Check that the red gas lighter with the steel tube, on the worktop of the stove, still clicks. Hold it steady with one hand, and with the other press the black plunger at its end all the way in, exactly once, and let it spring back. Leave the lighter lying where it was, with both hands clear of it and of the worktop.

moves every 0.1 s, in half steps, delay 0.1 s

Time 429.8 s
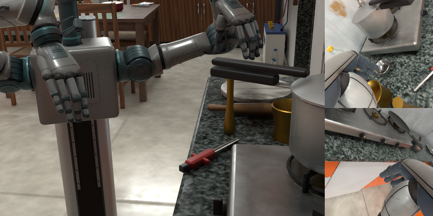C522 R451582459500600500555500417093t515490622i521603619m504605623r487605619l472601598e364551524 L543571519500600500445500583093t515510622i521397619m504395623r487394619l472398598e546580604

hold
Rt507504501i500503499m500501500
Rt534523501i501509496m500510498r500504498
Rt556553489i503523487m500519494r498514493l497504497
Rt552579469i505530479m500535482r497523486l494509493
Rt516587455i504526478m501531481r496529478l491515487
Rt489565461i503515485r497520483l491515485
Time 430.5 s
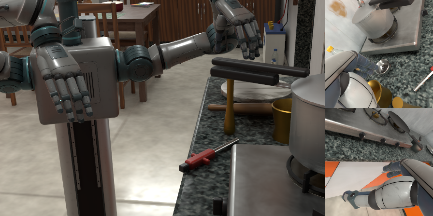C522 R451582459500600500555500417074t571536614i524625608m504625617r486618613l469606596e364551524 L543571519500600500445500583093t515510622i521397619m504395623r487394619l472398598e546580604

Rt482534479i501503497m500509492l495506493
Rt488511494i500498503m500503497r499505494l498502498
Rt493498506i501492508m500478516r500493506l500498502
Rt489489514i502487512m500424520r502454523l502478515
Rt482483516i502479516m501397492r506406508l511438515
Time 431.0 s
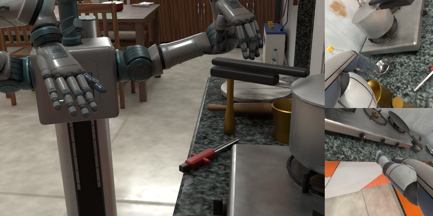C522 R451582459500600500555500417027t561600577i526637597m504646602r483639595l461618584e364551524 L543571519500600500445500583093t515510622i521397619m504395623r487394619l472398598e546580604

Rt477483511i502483511m501411460r508402473l517420490
Rt482489505i501488507m501453457r508434455l516435469
Rt491495501i500492504l511470467
Rt497497501m500497491l506493484
Rm500498493r500498491l503498493 Lt500499500i500501500m500501500r500501500l500501500
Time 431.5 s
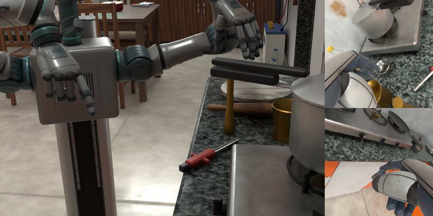C522 R451582459500600500555500417000t534580594i529614614m505531583r491530581l478533578e364551524 L543571519500600500445500583093t515510622i521397619m504395623r487394619l472398598e546580604

R512510504t500498501m500499494r500499497l501499497 L495512487500498500500t500488500i500511503m500512500r500512500l500508504
R531526511t500499500r500499497 L485532469500496500500e503506486
R551542518501496497500r500499498l501500497 L476552452500494500500t500489500i500508502m500512500r500511500e503508477
R564548519501492493500 L469564441500492500500t500488500i500509502m500512500r500510500l500505502e501500476
R572556522502484490500 L461568432500490500500t500489500i500517501m500512500r500511500l500506502e497488471
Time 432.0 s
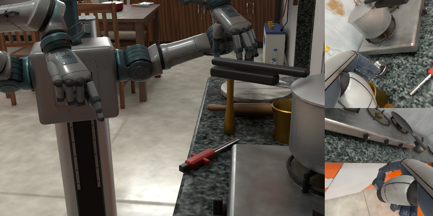C522 R457587461501600500556500417000t533578595i529610616m505529574r492526570l481529566e367552523 L540577513500600500443500582077t515498622i521407622m504407623r488406620l472406602e547581601

R571556520503478486500 L458570429500490500500t500491500m500512500r500511500e494482464
R574558521502476484500 L456574425498490501500t500494500m500505500r500511500l501504502
R574562521503476481500 L454576426498490501500t500495500m500505500r500504500l501503501
R567564522503476481500 L459578432498490501500t500495500m500504500r500504500l500505502
R557564518502478484500 L466578443497492499500t500502500i500501500m500501500l500509502
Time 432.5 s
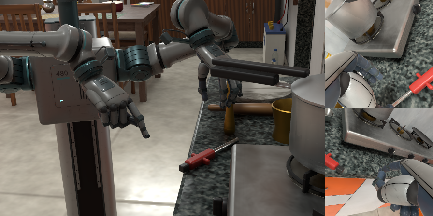C522 R478603467513599504571494429000t533578594i529610616m505529574r492526569l481529564e374562516 L528596494500600501435499576049t515486622i521423623m504420623r488422620l472413605e545576590

R544560512503480486500 L476574458497492499500t501492498i500508499m500505499
R526554506502484488500 L487564475498494501500t500498500i500501500m500501500l500502500
R512538504501490491500 L495542487498496501500i500499500l500502501
L497518497t500494499i500502500m500502500
Lt499500500i500498500m500499500l501503501
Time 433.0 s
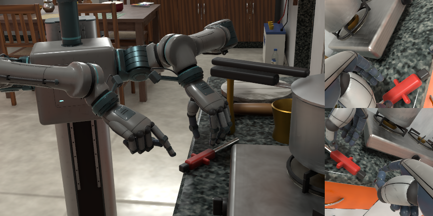C522 R488617470522597509580487442000t533578594i529610616m505529574r492526569l481529564e376574510 L523614484500600500431500572041t515481622i521426623m504425623r488423620l472420606e542574582

Ll500501500
hold
L503514501t500502500
L504534505
L504544505
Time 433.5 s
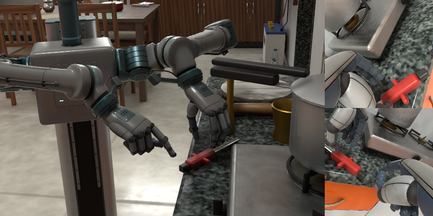C522 R488618471523597509580486442000t533578594i529610616m505529574r492526569l481529564e376575510 L522615484500600499430500572042t515480622i521424623m504424623r488423620l473422607e543575582

L503542501
L500530500
L500518500
L500510500500498500500
hold
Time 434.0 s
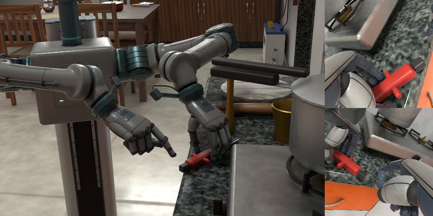C522 R488618470523597509580486442000t533578594i529610616m505529574r492526569l481529564e376575510 L523625484500600500430500572043t515481622i521424623m504424623r488423620l472422607e544577583

hold
R500504500 Lt500499500m500501500r500502500l500501500
R503524503 Lt500488500i500511500m500512500r500513500l500512501
R507546506
R505550507 Lt500489500i500511500m500512500r500509499l500507500
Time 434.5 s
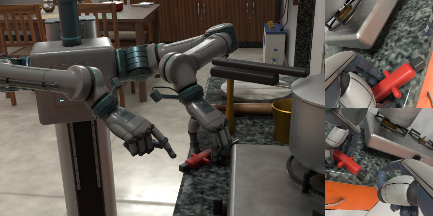C522 R488618471523597509580486442000t533578594i529610616m505529574r492526569l481529564e376575510 L523625484500600500430500571042t515481622i521424623m504424623r488424620l473423607e544577582

R501542502 Lt500497500i500504500r500505499l500505500
R500528500 Lt500501500m500501500r500504500l500504500
R500518500 Lt502485494i499507498m500505497r500504500l500505500
Lt504470487i499515496m500508496
Lt505465483i499518494m501511495
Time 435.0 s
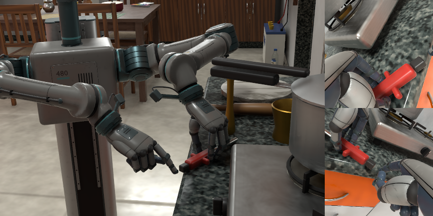C522 R489629471523597509580486442000t533578594i529610616m505529574r492526569l481529564e376579509 L523625484500600500430500571021t515471622i521436623m504436623r488439620l472437608e544577582

Lt504468484i499519494
Lt504468484i499521493m501513495r500503500l500502500
R503500501 Lt503470486i500521494
R508500503 Lt502472487i500520494m500512495
R516498507 Lt502475489i500517495m500511496
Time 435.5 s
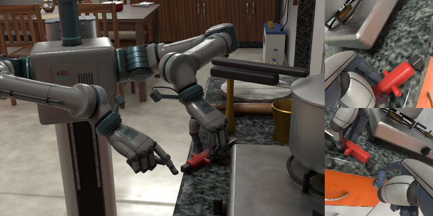C522 R489629472523597509580486442000t533578594i529610616m505529574r492526569l481529564e376579509 L523625484500600500430500571018t516468621i520435623m504435623r487440620l472439608e544577582

R517498510 Lt501478491i499515496m500510496r501504499
R515498511 Lt501481493i499513497m500509497
R513500512 Lt500483494r500503499
R512500514 Lt500483494i499512497m500508497r500501499
R512500514500498500500i502501499 Lt500484494i500511497
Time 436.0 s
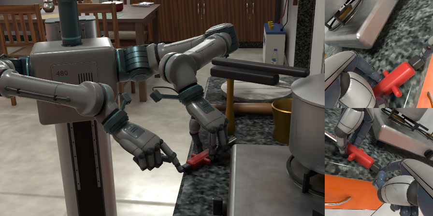C522 R493629474523597509580486441000t533578594i527610616m505529574r492526569l481529564e379578509 L523625485500600500430500571019t515469622i521435623m504436623r488442620l473440608e544577582

R513500516 Lm501506498
R513502516 Lt501482493i500512497m501507497r500502500
R514502518 Lt501478491i500514496m501509497r501502499
R514502518 Lt502475490i500516496r501503499
R514502518i507501500 Lt502474489r501502499
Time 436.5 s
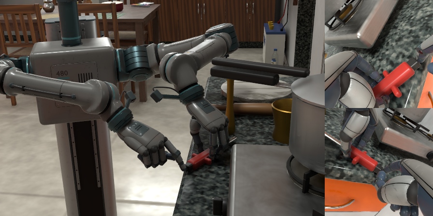C522 R496629476524597509579486441000t533578594i523610616m505529574r492526569l481529564e381577510 L524625485500600500429500571019t515469621i521435623m504436623r487442619l473440608e544578583

R514502518i509501500 Lm501510496
R514502518i510501500 Lt502476490
R513502516i511501499 Lt501478491i499515496m501509497
R511502517i513502499 Lt501480492i499514496m500508497
R511504517i514502499 Lt501482493i500513497
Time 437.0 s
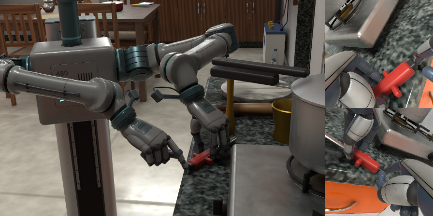C522 R497629478524597508578486440000t533578594i521609616m505529574r492526569l481529564e382576510 L524625485501600500429501571019t515469621i521435623m504436623r487442619l473440608e544578583

R511502517i515502499 Lt501483494i500512497
Ri516501498 Lt501484494m501507497r500501500
R511502515i517501498 Li500511497
R511502515i518501498 Lt501485495
Lt502482493i500513497m500508497
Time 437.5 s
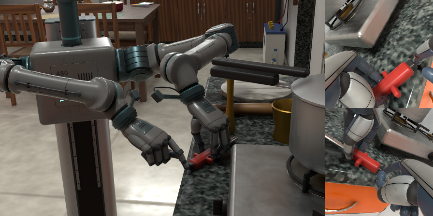C522 R497629478524597508578486439000t533578594i522610616m505529574r492526569l481529564e383576510 L524625485501600500429501570019t514469621i520435623m504436623r487442619l473440608e544578583

Ri518500498 Lt503477491i500516496m500510497
R505502511i519500498 Lt503475490i500517496
R500502504 Lm501511496r502504499
R496502502i519500498 Lt504476490
R496500500i518500498 Lt504478491i500515496m501510496r502504499
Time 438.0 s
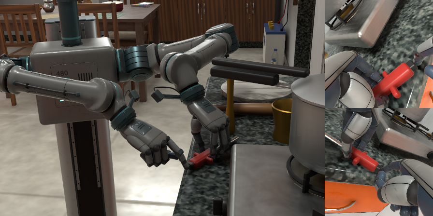C522 R497629477524597508578486439000t533578594i528609616m505529574r492526569l481529564e382577510 L524625485501600500429501570019t513469621i521435623m504436623r486441620l473440608e544578583

R493500499 Lt503481493i500512497m500508497r501502499
R492500497i514501498 Lt503483494i500511497
R491500495i510502498 Lt503484495i500510498m500507498
R491500495 Lt503485495i500509498r501503499
R492498492i505500499
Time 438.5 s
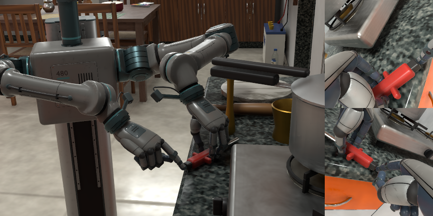C522 R493629474523597509579486440000t533578594i537608616m505529574r492526569l481529564e379578509 L524625485500600500429501571019t513470622i521436623m504436623r487441620l473440608e544578583

R492496490i504503498 Lt503485495
R490492491i501500499 Li499508498
R489484489i501504497 Lr500502499
R492470490i499502499
R494456492i493502500 Lt501488497i500507499m500505498r500501500
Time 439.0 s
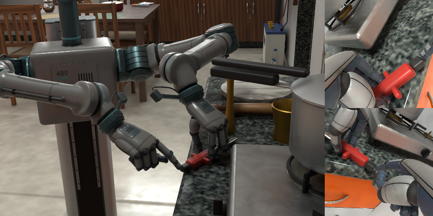C522 R491628471523597509580486442000t533578594i539609616m505529574r492526569l481529564e377579509 L523625484500600500430500571020t515471622i521436623m504436623r487442620l473440608e544577582

R496444495i491500501 Lt501486496i500508498
R496440495
R497460499i496499501 Lr501500500
hold
R500500500
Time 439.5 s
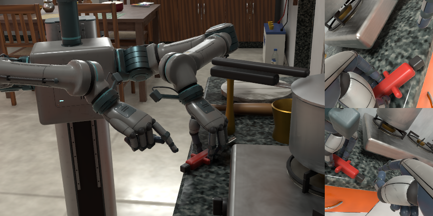C522 R489615470523597509580486442000t533578594i531611615m505529574r492526569l481529564e377574510 L523625484500600500430500571020t515470622i522436623m504436623r487443620l473440608e544577582

Lt501485495i499509498m500506498
R497498499 Lt501488497i499507499m500505499
R488488498499504503500 Lt500496499i500502500m500502500
R478478498500508504500 L500494500t500501500i500499500m500499500r500499500l500499500
R468470500499512507500e482462514 L498464505t500503500i500496500m500497500r500497500l500496500
R461462499498514510500 L494432511t500505500i500495500m500495500r500496500l501496500
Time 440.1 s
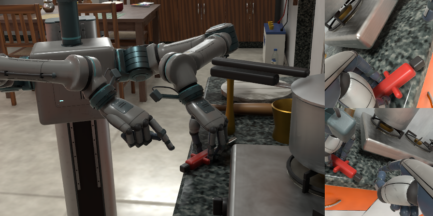C522 R487612469522597508579487440000t533578594i529610616m505529574r492526569l481529564e375572511 L523625484500600500430500571022t515472622i522435623m504436624r488442620l473440608e544577582

R456454499498514510500 L489418522t500511500i500488500m500488499r500481500l500486500e496482512
R456456499499514509500 L486422529t500508500i500492500m500490499r500483500e497486514
R458458498499514509500 L482424535r500488499l500489499e496482517
R461464499500512511500 L478426537l500494499e495480515
R467470498499510509500 L481436532
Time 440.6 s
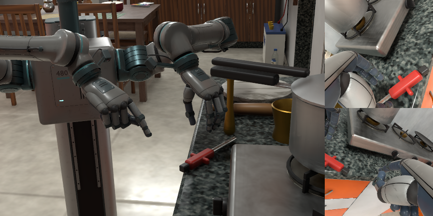C522 R476602469516599504572492431000t533578594i529610616m505529574r492526569l481529564e369562516 L521607490500600499430501571042t515481622i522425623m504424623r488425620l473426608e543573586

R475476497499508507500 L486450523m500501500
R488486498 L495472513t500499500
R497496499
hold
L499502498
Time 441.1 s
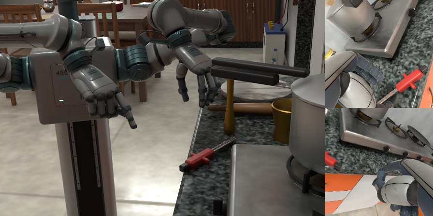C522 R469596469510599503567495426000t533578594i529610616m505529574r492526569l481529564e367558519 L517594496500600499430501571042t515481622i522424623m504424623r488423619l473422607e542569588

hold
hold
hold
hold
hold
